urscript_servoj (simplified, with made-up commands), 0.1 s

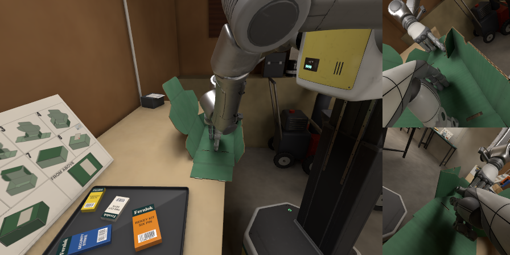R joints -11 74 -25 109 -66 48 92, 340 -327 855, 3 15 -99, 17 97 16, 0, tips 31 105 101, 30 156 103, 6 37 82, -11 34 77. L joints 94 21 -127 104 16 1 61, 431 -121 868, 1 -1 -100, 29 96 0, 68, tips 12 -9 134, 25 -92 135, 6 -93 135, -11 -93 132. Torso joints 786. Camera 636 527 1263, -14 -89 -43, -98 17 -4
right: servoj([-0.1939, 1.2912, -0.4304, 1.8965, -1.1441, 0.8348, 1.6059])
right: rq_move(255)
right: set_thumb([0.031, 0.105, 0.101])
right: set_index([0.030, 0.156, 0.103])
right: set_middle([0.006, 0.037, 0.082])
right: set_ring([-0.011, 0.034, 0.077])
left: servoj([1.6436, 0.3619, -2.2113, 1.8129, 0.2862, 0.0179, 1.0676])
left: rq_move(89)
left: set_thumb([0.012, -0.009, 0.134])
left: set_index([0.025, -0.092, 0.135])
left: set_middle([0.006, -0.093, 0.135])
left: set_ring([-0.011, -0.093, 0.132])
set_torso([0.786])

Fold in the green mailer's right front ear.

right: servoj([-0.1913, 1.2916, -0.4311, 1.8952, -1.1438, 0.8366, 1.6064])
right: set_index([0.019, 0.157, 0.102])
left: servoj([1.6334, 0.3505, -2.2202, 1.7955, 0.2898, 0.0224, 1.0657])
left: rq_move(76)
left: set_thumb([0.012, -0.008, 0.134])
left: set_middle([0.006, -0.101, 0.137])
left: set_ring([-0.011, -0.094, 0.132])
